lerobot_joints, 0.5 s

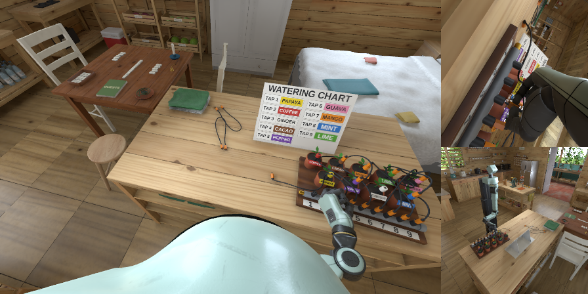R joints 65 -2 108 73 -65 -149, 483 -380 909, 74 -64 -20, 66 75 3, 0, tips 23 42 129, 24 67 131, 8 54 76, -13 52 67. Torso joints 602. Base. Camera 102 18 1575, 59 15 -79, 25 -97 0
{"j1.pos": 64.7, "j2.pos": -1.9, "j3.pos": 108.5, "j4.pos": 72.6, "j5.pos": -65.1, "j6.pos": -149.1, "grip.pos": 0, "thumb_x.pos": 23.0, "thumb_y.pos": 41.5, "thumb_z.pos": 128.8, "index_x.pos": 24.4, "index_y.pos": 67.2, "index_z.pos": 131.4, "middle_x.pos": 8.5, "middle_y.pos": 54.0, "middle_z.pos": 75.9, "ring_x.pos": -13.3, "ring_y.pos": 52.0, "ring_z.pos": 67.0, "t1.pos": 602.1, "forward.pos": 0.0, "left.pos": 0.0, "turn_left.pos": 0.0}

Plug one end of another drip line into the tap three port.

{"j1.pos": 64.9, "j2.pos": -2.1, "j3.pos": 108.1, "j4.pos": 73.0, "j5.pos": -65.2, "j6.pos": -149.8, "grip.pos": 0, "thumb_x.pos": 23.3, "thumb_y.pos": 50.3, "thumb_z.pos": 124.2, "index_x.pos": 25.5, "index_y.pos": 60.0, "index_z.pos": 127.9, "middle_x.pos": 8.5, "middle_y.pos": 54.0, "middle_z.pos": 76.0, "ring_x.pos": -13.4, "ring_y.pos": 52.0, "ring_z.pos": 67.0, "t1.pos": 602.1, "forward.pos": 0.0, "left.pos": 0.0, "turn_left.pos": 0.0}
